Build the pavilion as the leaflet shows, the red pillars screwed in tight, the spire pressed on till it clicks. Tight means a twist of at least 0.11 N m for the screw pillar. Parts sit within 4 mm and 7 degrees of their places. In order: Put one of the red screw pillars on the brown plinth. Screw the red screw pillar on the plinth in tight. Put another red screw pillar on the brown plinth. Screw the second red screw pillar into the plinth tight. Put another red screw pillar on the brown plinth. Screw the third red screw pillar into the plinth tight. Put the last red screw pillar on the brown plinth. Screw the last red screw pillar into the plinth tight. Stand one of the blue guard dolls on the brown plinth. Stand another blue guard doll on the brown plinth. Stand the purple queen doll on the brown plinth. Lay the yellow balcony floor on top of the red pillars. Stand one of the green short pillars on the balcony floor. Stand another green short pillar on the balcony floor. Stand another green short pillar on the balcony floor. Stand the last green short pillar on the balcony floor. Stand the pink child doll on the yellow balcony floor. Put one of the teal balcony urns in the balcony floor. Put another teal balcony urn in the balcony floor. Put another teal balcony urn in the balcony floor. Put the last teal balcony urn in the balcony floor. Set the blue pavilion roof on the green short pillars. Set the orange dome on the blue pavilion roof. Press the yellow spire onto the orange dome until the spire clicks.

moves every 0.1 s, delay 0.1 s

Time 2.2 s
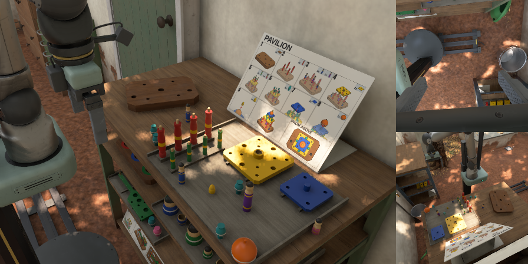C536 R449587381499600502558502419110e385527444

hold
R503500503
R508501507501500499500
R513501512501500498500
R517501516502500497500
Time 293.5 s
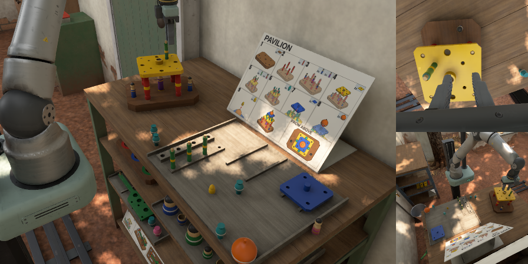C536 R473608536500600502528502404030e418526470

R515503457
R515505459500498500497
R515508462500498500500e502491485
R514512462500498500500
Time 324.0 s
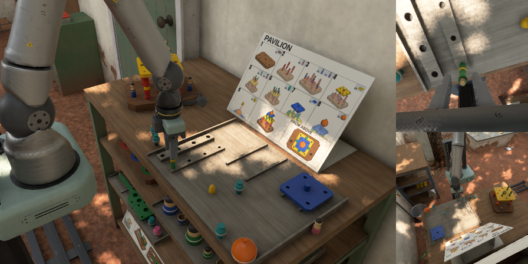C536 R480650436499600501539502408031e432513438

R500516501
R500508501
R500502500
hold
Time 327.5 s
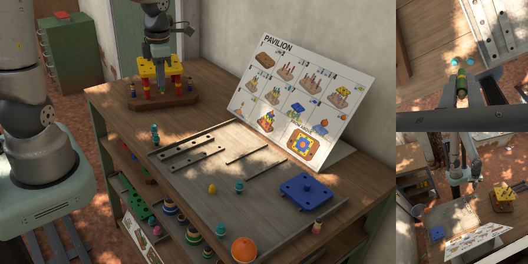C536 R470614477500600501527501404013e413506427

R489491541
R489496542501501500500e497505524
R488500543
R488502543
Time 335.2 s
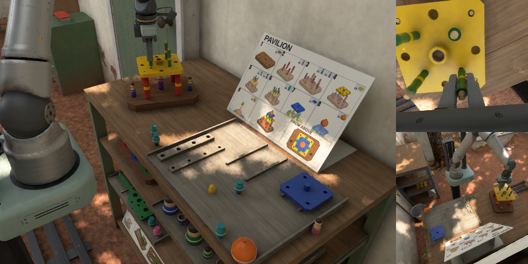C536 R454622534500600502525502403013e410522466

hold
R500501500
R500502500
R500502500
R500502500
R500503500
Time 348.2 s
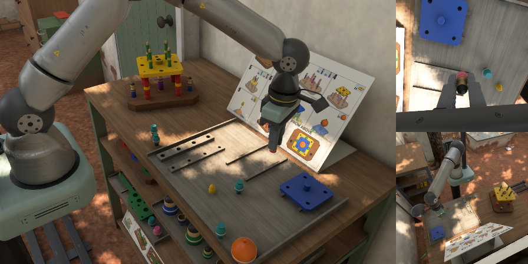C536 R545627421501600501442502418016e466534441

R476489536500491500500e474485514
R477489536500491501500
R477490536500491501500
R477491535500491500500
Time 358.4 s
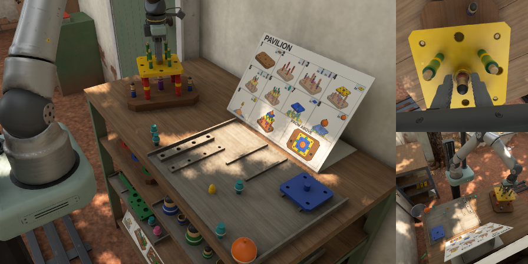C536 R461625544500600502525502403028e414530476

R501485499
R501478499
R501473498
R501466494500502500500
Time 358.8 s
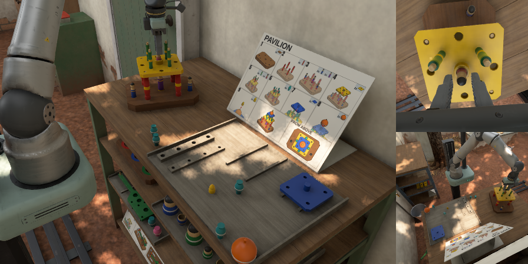C536 R461618544500600502525502403028e414528474

R501465487500504500503
R500477474500508500500
R499492461499512500500
R499499455499513501500
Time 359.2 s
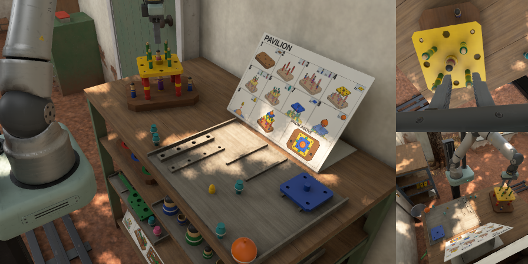C536 R462606535500600502516502401031e413522466

R499501454500513501504
R499502453500513500500e491483468
R499503454500514500500
R499511459499513500500
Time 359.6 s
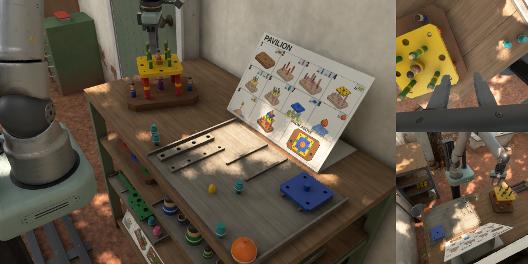C536 R462607515500600502496502400035e410513452

R501519462499513500500
R501525464499513500500
R500527464500512500503
R500528465500512500500
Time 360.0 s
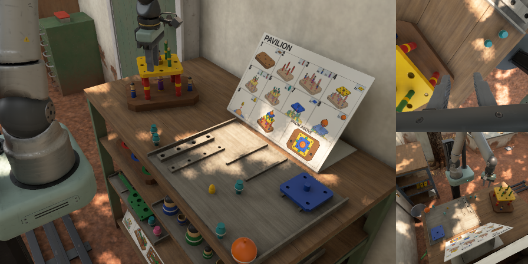C536 R462616498500600502476502403035e409510443

R499529465500512500500
R499532467500511500500
R498535470500510500500
R498538481499508500500
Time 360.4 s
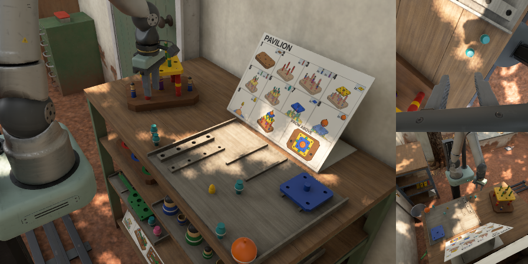C536 R462629483500600502459502409038e411509440

R499541492499505500500
R500544497500503500500
R500543498
R500538499500502500500
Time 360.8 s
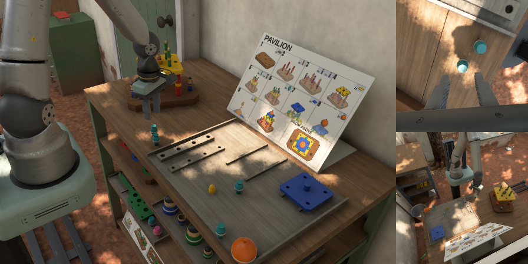C536 R462648479501600501453501412038e416514452

R501531500
R501523500
R501515500501501500500
R501508500
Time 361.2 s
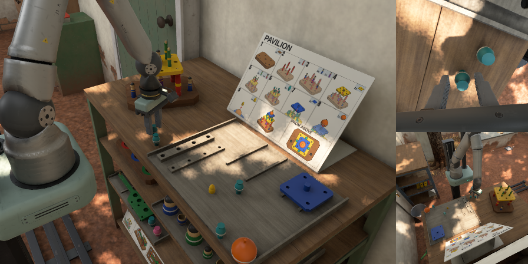C536 R462660479501600501451501413038e424521462

hold
hold
hold
R500500500500500500496
hold
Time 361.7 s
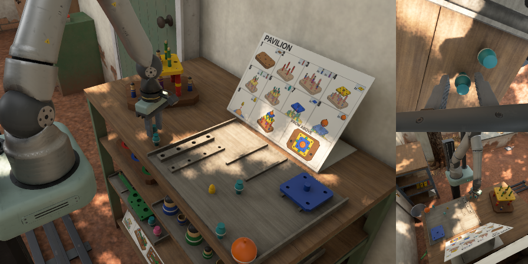C536 R462662479501600502450502413038e426522463

R500500500500500500496
hold
R500499500500500500496
hold
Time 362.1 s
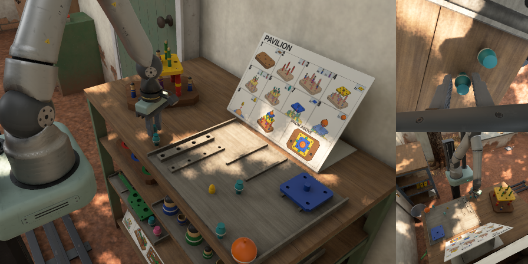C536 R462662479501600502450502413030e426522463

R500500500500500500496
hold
R500500501500500500496
hold
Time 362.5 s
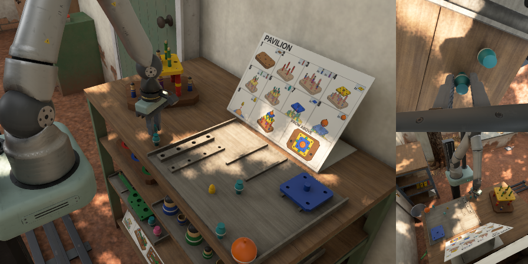C536 R462661479501600502450502413023e426522463

R500501500
hold
hold
R500494500
R500486500
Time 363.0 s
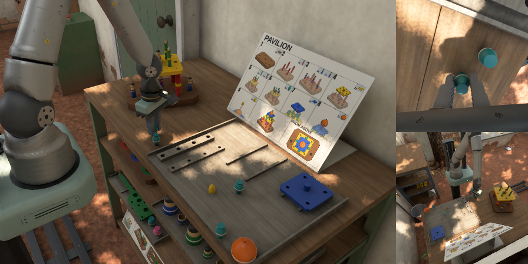C536 R462661479500600502450502413023e426522463

R500479500
R499474500
R499466500
R500459500
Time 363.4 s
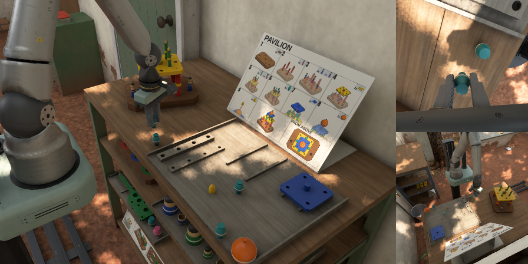C536 R462651479501600502450502413023e420517457

R502456503499498500500
R504456507499494500500
R505460517500490500500
R506465526500486500500e493498494
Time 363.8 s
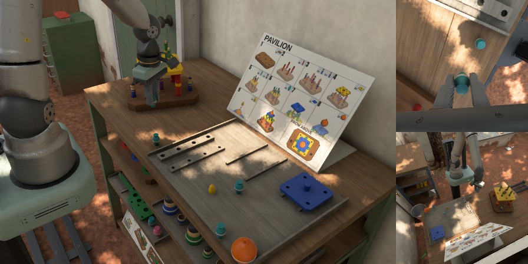C536 R463632482501600502456502410023e412510444

R506469532499484500500
R506471532500483500500
R508473532500483500500
R509475534500483500500
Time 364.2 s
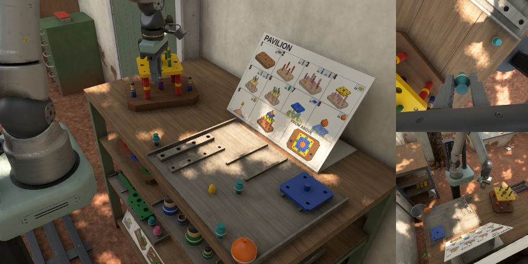C536 R466618495500600502479502402023e410510443

R509475535500483500500
R508475535501484500500
R508480536500485500500
R509485537500487500500
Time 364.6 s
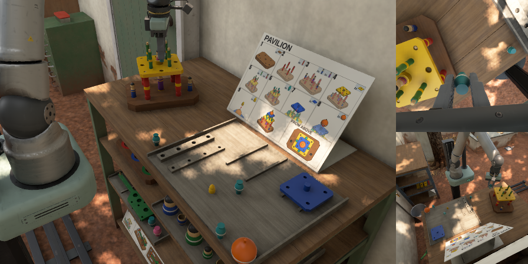C536 R469607510500600502504502400023e412512449

R510491540500491500500
R510495542501494500500
R510500545501495500500
R510503545500495500500
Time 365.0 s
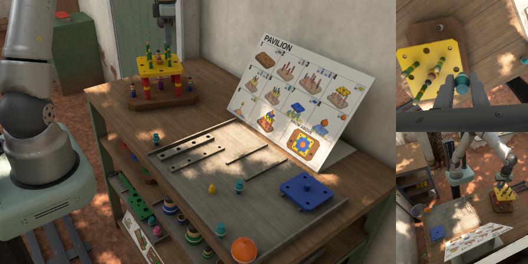C536 R473603529500600502517502401023e415519461

R509505544500495500500
R507510541501495500500
R505523528
R502535514
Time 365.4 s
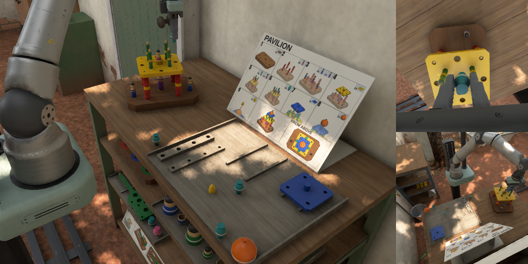C536 R476607547499600501524501403023e421531476

R500535504
R500529499
R500523498e498505506
R500517499
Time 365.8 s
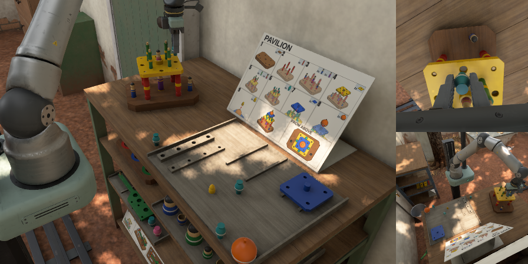C536 R476621549499600502524502403023e423536480

R500508500
hold
R500500500
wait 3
R500501499
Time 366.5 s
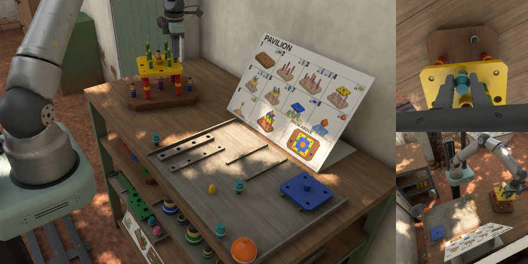C536 R476624549499600502524502403023e423537482

R500502499
R500502499
R500503500
R500504500
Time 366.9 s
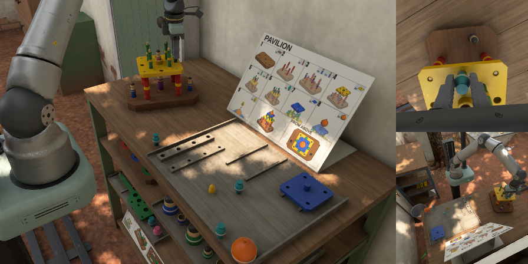C536 R476625548499600502524502403023e423537482

hold
R500501500
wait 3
R501501500
hold
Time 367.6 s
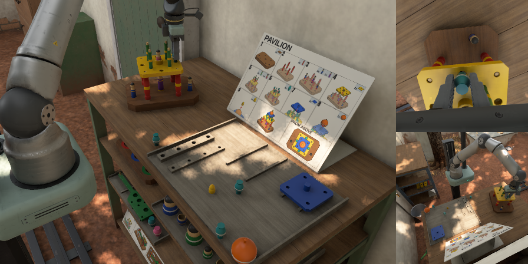C536 R476626548499600502524502403023e423538482

R501502500
R501502500
R501503501
hold
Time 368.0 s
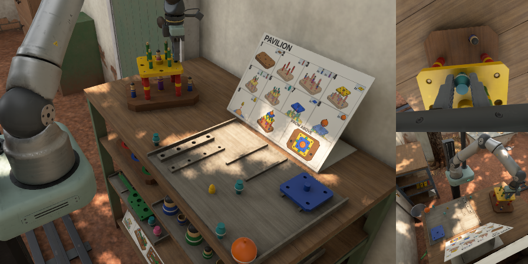C536 R477627548499600502524502403023e423538482

R500500500
hold
hold
R500501500
R500502500
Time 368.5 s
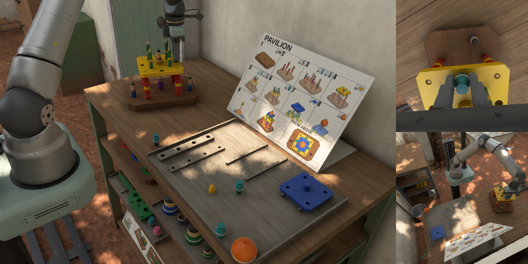C536 R477627548499600502524502403023e423538482

R500503500
R500503500
R499503500
R499503499
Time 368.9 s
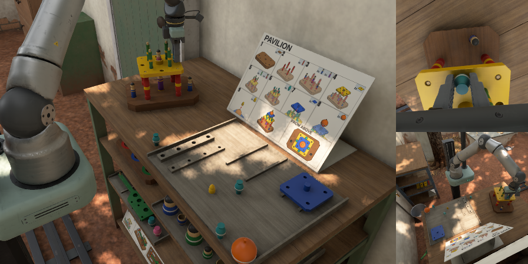C536 R477628548499600502524502403023e423539483

hold
R500503500
R500503500
hold
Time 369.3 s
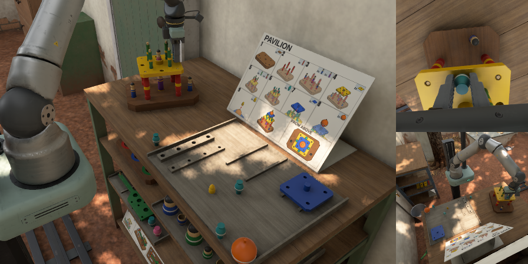C536 R477628548500600502524502403023e423538483

hold
R500503500500499500515
R500503500500499500513
hold
hold
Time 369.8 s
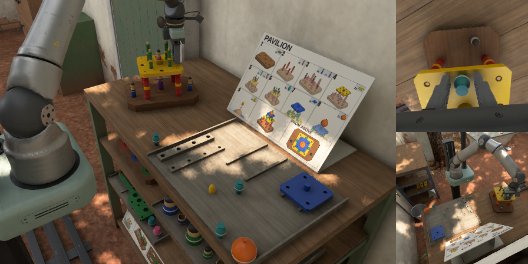C536 R477629548499600502525502403036e423539483

hold
hold
R499493500
R499486499
R500479499
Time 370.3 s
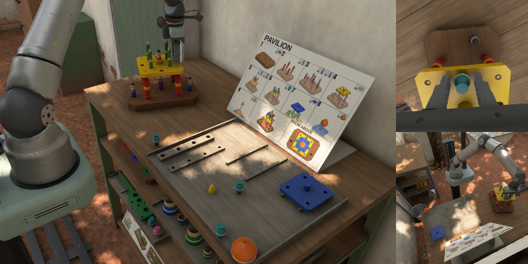C536 R476627548500600502525502403036e423538482

R500474499
R500466500
R499460499500501500500
R498464489499503500500
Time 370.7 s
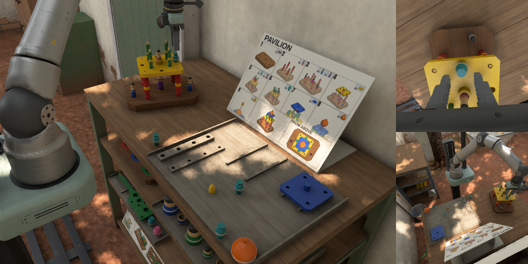C536 R476614548500600502525502403036e422535479

R496473478499506500500
R494486468500508500500
R495497460500510500500
R495501457500510500500
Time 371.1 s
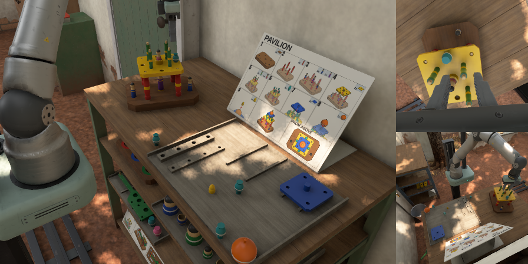C536 R475605537500600502515502401036e419526471

R494500457500510500505
R493501457500511500500e487482472
R492502457499511500497
R491503458499510501500
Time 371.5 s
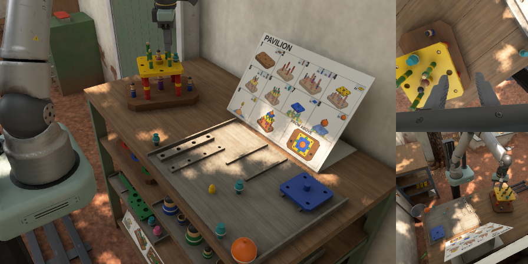C536 R472605518501600502499502400041e414517458

R491504459500510501500
R492511461500510500500
R494517463499510500500
R494521465499509500500
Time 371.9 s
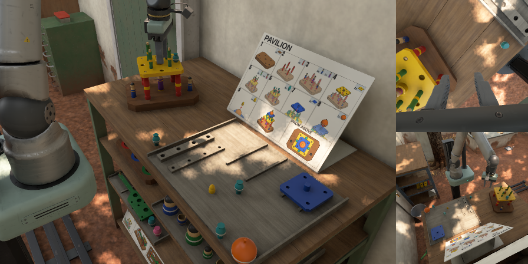C536 R469609500500600502483502401038e411511444

R495522464499509500500
R493522464500509500500
R493523464500509500504
R494523464500509500500
